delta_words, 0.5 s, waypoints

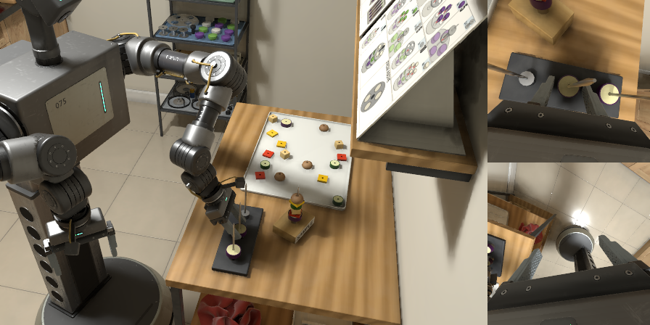R -323 830 667, 0 100 0, -89 0 -45, 110. L 13 1005 933, 53 84 -11, -21 0 -98, 54. Base. Camera 1053, 2 63 77, 100 -3 0

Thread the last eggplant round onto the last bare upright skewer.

R right 0 L left 29 up 34 away 14 ccw 1 B500500500
